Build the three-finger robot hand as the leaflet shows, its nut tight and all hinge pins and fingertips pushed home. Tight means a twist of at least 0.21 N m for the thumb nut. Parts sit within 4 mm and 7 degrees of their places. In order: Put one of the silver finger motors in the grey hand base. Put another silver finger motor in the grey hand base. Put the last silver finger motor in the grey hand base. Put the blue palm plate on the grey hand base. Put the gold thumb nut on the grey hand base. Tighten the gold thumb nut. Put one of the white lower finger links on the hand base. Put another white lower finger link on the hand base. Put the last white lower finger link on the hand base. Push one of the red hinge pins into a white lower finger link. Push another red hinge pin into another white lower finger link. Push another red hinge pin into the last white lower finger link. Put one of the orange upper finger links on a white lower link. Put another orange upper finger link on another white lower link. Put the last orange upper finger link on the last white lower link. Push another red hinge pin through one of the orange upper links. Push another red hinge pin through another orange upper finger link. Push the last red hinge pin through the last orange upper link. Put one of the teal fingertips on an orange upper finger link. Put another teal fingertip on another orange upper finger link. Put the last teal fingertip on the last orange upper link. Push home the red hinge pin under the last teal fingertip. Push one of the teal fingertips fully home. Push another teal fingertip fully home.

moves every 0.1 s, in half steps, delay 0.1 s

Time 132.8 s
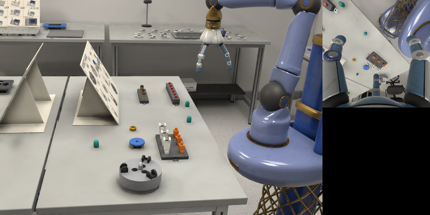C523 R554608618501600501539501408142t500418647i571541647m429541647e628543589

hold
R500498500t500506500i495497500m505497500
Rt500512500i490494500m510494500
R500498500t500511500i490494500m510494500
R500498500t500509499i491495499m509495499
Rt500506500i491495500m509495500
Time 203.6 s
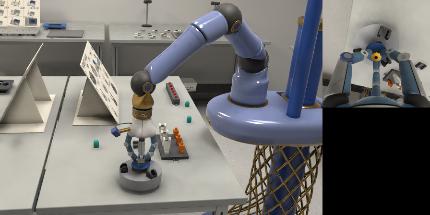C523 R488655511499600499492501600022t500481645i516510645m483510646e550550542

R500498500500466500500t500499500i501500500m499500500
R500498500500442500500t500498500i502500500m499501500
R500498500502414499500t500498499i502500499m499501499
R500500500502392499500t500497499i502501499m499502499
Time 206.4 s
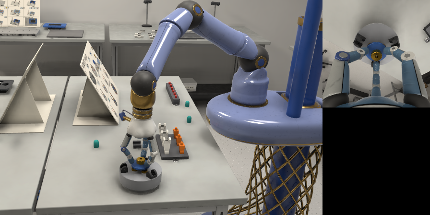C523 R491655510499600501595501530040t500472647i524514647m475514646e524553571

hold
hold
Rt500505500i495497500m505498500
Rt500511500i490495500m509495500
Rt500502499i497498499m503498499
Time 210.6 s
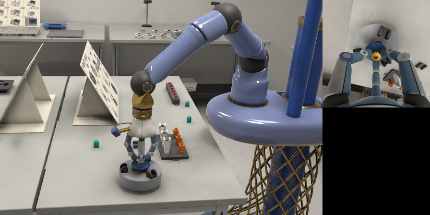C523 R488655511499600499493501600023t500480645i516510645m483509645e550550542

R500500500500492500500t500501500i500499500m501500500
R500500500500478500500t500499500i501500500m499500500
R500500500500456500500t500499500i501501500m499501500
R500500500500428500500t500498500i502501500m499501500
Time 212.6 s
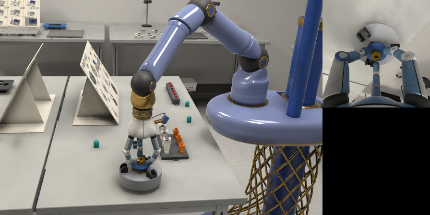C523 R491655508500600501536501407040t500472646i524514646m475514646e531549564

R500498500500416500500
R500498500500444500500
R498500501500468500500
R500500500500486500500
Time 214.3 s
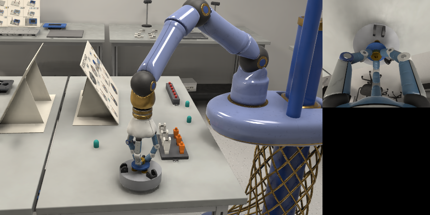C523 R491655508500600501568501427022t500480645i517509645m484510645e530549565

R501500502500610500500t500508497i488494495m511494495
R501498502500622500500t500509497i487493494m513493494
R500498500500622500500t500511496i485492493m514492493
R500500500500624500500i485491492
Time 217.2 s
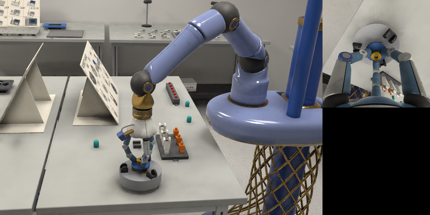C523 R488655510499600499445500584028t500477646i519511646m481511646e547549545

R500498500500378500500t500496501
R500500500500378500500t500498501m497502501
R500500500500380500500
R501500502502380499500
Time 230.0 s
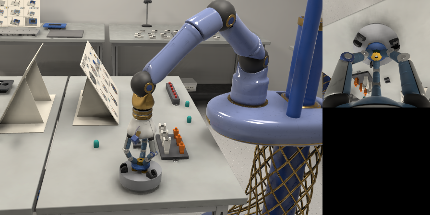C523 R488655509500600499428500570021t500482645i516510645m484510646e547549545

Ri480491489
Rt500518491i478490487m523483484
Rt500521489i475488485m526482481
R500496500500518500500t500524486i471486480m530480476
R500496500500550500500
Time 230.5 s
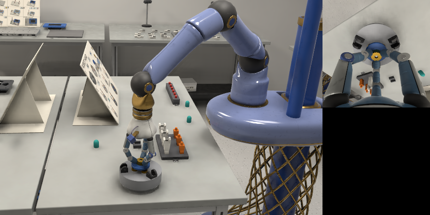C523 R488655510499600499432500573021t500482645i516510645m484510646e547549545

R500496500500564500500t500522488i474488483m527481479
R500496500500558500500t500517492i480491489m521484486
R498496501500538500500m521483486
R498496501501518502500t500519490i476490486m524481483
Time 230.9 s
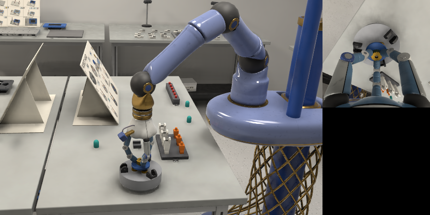C523 R488655510500600499466500594021t500482645i517509646m485511646e549550543

Rt500522488i472489483m526479480
Rt500524486i470488480m528478477
hold
R498498501500508500500
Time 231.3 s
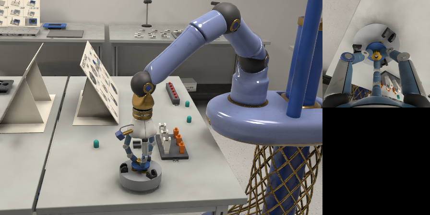C523 R488655510499600500470500595021t500482645i517509646m485511646e550550542

R498498501498520501500i469489480m528477477
R498498501498524501500
R498498501500522500500
R498498501500516500500
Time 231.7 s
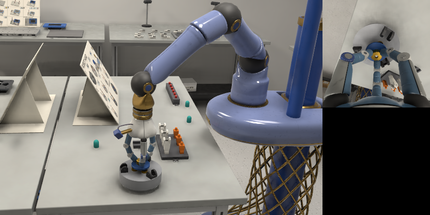C523 R489655510499600499484500599020t500482645i517509646m486511646e550550542

hold
hold
R498498501500514500500
R498500501500526500500t500524486i469490480m527476477
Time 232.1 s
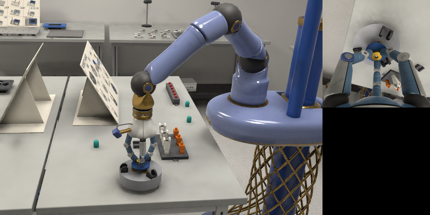C523 R489655510499600499490501599020t500482645i517509646m486512646e550550541

R500500500500528500500
R500498500500520500500i468491480m526474477
R499498503500512500500
hold
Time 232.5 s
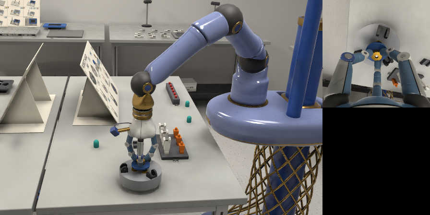C523 R489655510499600499504501600020t500482645i517508646m487512646e551550540

Ri467493480
Rm525473476
hold
R500500500500508500500
R501500502500512500500
R501500502500510500500i467494480m525472476
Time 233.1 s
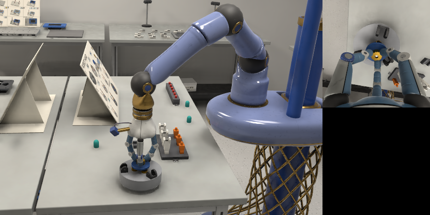C523 R489655511499600499507501600020t500482645i517508646m487512646e551551540

hold
hold
R498498501t500519490i474492485m522479482
R498494501t500507497i491498497m507492496
Rt500499500i501500500m500501500
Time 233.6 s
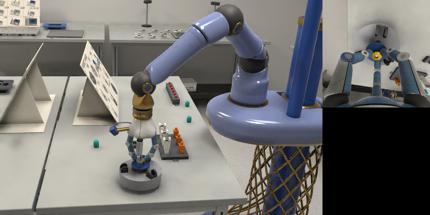C523 R489655511499600499509501600021t500482646i518508646m487512646e551551540

Rt500499500i501501500m499500500
Rt500499500i501502500m498500500
Rt500499499m498500499
Rt500495500i504503500m494502500
Rt500490500i506505500m490503500
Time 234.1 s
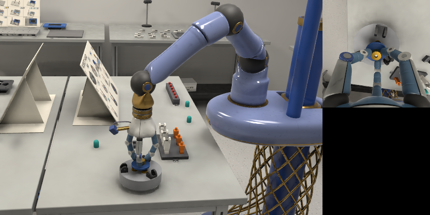C523 R489655511499600499510501599027t500479646i519510646m484514646e552550540

Rm491502500
Rt500495500m495500500
hold
R501490502t500499501i502502501m498500501
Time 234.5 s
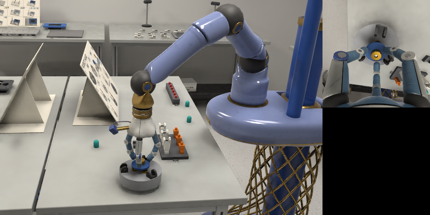C523 R489655511499600499510501599043t500470646i525514646m475515646e552550540

R501470506
R505454520500496500500i502501500
R510452543500488500500m499500500
R514456566502474499500
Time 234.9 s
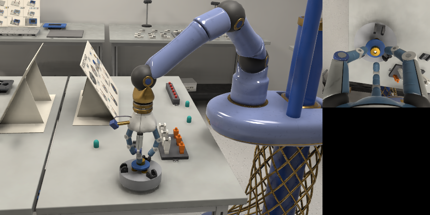C523 R489648513498600499508501600046t500469647i527515647m473516647e554544544

R519464589502458499500
R523474608502446499500
R526482622502438499500
R529490630502434499500
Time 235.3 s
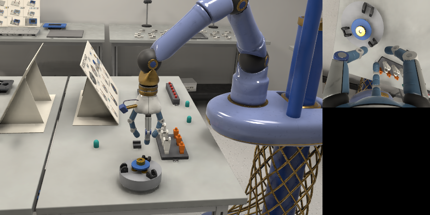C523 R493642533499600499477501597047t500469647i527515646m473515647e556531558

R529496630502434499500
R531504633502432499500
R534510634502432499500
R532516630502436499500
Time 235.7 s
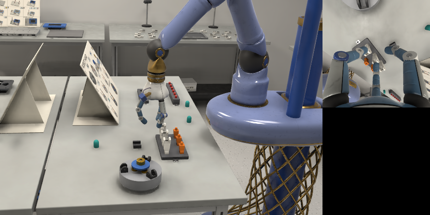C523 R499641559499600498434500575047t500469647i527515646m473515647e558522575

R527522619502440499500
R524528602503450498500
R521534581502464499500
R515544556502478499500
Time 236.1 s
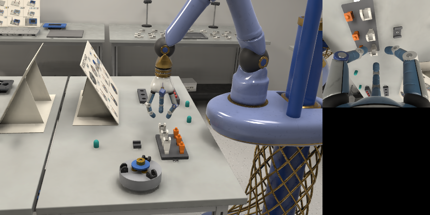C523 R504646581500600499410500544047t500469647i527515646m473515647e555521585

R506552529
R499552510502498499500
R498544501
R499530503500500500500
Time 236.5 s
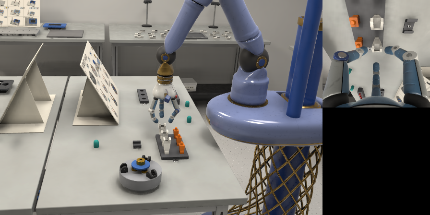C523 R505657587501600499407501538047t500469647i527515646m473515647e547525585

R500514500
R500506500
hold
hold
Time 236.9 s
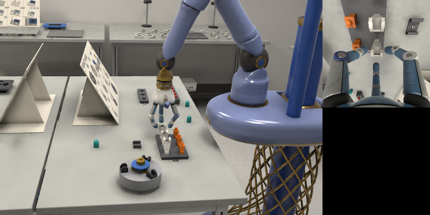C523 R505660587500600499407501538047t500469647i527515646m473515647e545527585

hold
R498500501t500507500i496498501m505497500
R497500502t500512500i491495501m510494500
Ri490494500m510494500
Rt500504498i495497498m505497498
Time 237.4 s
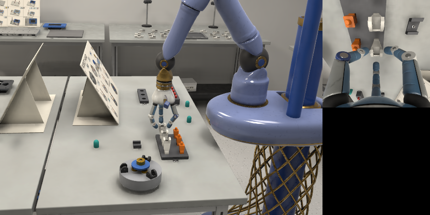C523 R505660587500600499407501538033t500477647i523513647m478512647e545527585

Rt500506497i492495496m507496496
Rt500509496i489493494m509495495
Ri490493495
Rt500509497i491491496
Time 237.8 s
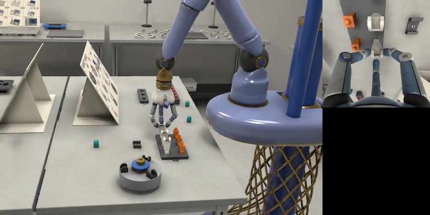C523 R505660587500600499407501538023t500479646i518514646m487507643e545527585

Ri493490496
R500496500t500506498i494490497m499501501
R501484502t500503498i498492498m496503502
R501468502t500503499i499493499m495503503
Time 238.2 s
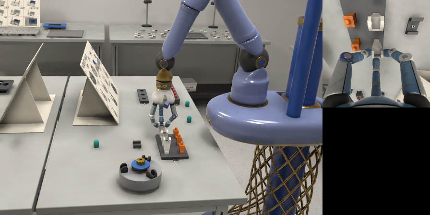C523 R505660587501600499407501538020t500480646i519513646m490506642e546526585

R499450498500498500500
R498438492500494500500
R490432476497486499500i496495497
R480434456495474499500t500505498i494494497m501499499
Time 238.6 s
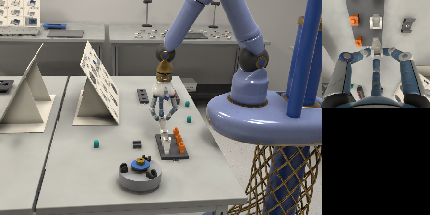C523 R505649586500600499406500535025t500479647i521512647m486508645e555520587

R468440435493458500500t500506497i493493496m502499498
R461446419491444501500t500507497i492493496m503498498
R453452402488432500500t500508497i491492496m504498498
R448462394487428501500t500508497
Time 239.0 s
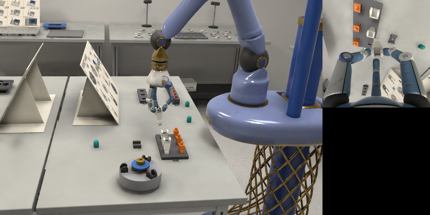C523 R498636571501600493400501502023t500479646i520512646m488507643e557520586

R447470387486428504500i491490495
R448478382485428507500e459528471
R447486380485426509500
R445494381485426509500
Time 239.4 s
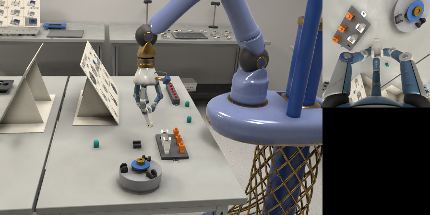C523 R488630546504599486413497451021t500480646i519513646m490506642e548525580

R445500386483428510500
R449508388484430512500
R454518399485440514500
R459526413487450513500
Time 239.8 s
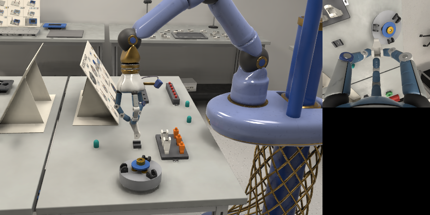C523 R478630522507598479448485416020t500479646i519513646m490506642e536537574

R467534433489466509500i493489496
R474538448491478505500
R483540468495490503500
R492536486
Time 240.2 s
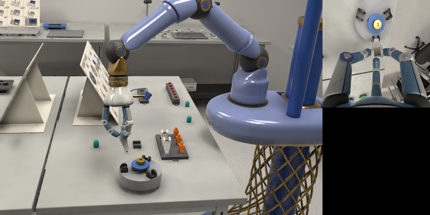C523 R472637509508596475470478407021t500479646i520512646m490506642e529548569

R498522497499500503500
hold
R500502500
hold
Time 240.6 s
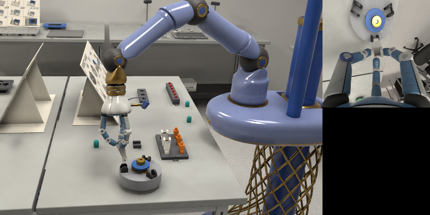C523 R471641508507596474471477407021t500479646i520512647m490506642e528549569

hold
hold
R502502503494508501500
R504506507488514500500
R504506507491510501500
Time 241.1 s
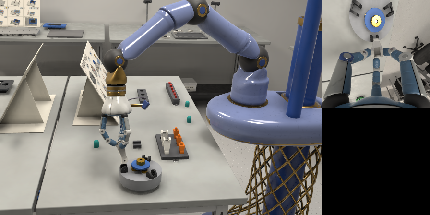C523 R471642508505596472467475409021t500479646i520512647m490506642e528547571

R502506503
R500506500
R500506500
hold
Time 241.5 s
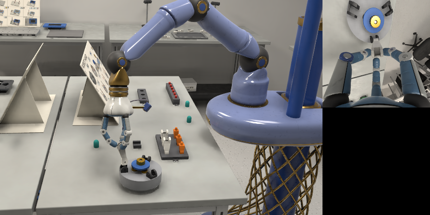C523 R472643509504595469465472411021t500479646i520512647m490506642e528547572

R499500503
R500500504502500499500
R499500503504500500500
R501500497510500501500
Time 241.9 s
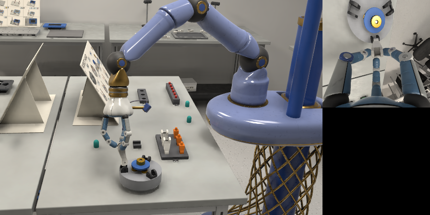C523 R472643509505595470465473410021t500479646i520512647m490506642e528547571

R502500492514500503500
R504500488519500505500
R503502486522500505500
R503504486519500505500
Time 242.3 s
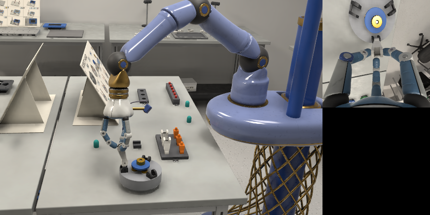C523 R472644508502598480465482408021t500479646i520512647m490506642e531549564

R503504489516500504500
R503500493511500503500
R501500497
hold
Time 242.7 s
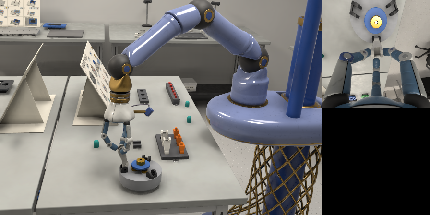C523 R473644506500599490465490407021t500479646i520512647m490506642e532551559

hold
R500500500
hold
hold
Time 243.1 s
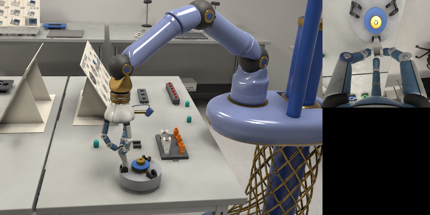C523 R473644506500599490465490407021t500479646i520512647m490506642e532551559

R500502500
hold
hold
hold
R503502498507500503500
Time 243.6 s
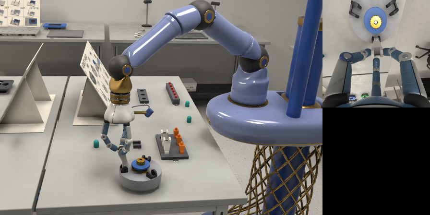C523 R473645506500599490465490407021t500479646i520512647m490506642e532551559

R503504493511500507500
R502506492511500507500
R500506496508500505500
R499506498503500505500t499508497i493489495
